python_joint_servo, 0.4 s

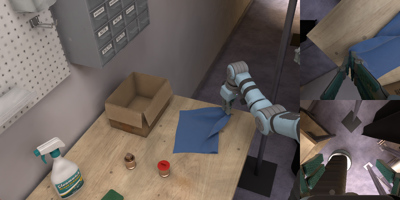R joints 70 0 45 0 -115 0, 553 -212 1126, 0 0 -100, 0 -100 0, 120. L joints 46 -5 59 -4 -94 13, 555 169 988, 20 -1 -98, -17 98 -4, 2. Torso joints 488. Camera -279 694 1855, 75 -17 -64, -30 -95 -10
right.servo_j([1.217, 0.000, 0.791, -0.001, -2.009, 0.001])
right.gripper.move(0.120)
left.servo_j([0.810, -0.093, 1.035, -0.069, -1.640, 0.228])
left.gripper.move(0.002)
torso.move(0.488)

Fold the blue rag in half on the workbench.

right.servo_j([1.217, 0.000, 0.791, 0.000, -2.009, 0.001])
left.servo_j([0.791, -0.158, 0.896, -0.102, -1.485, 0.568])
left.gripper.move(0.000)
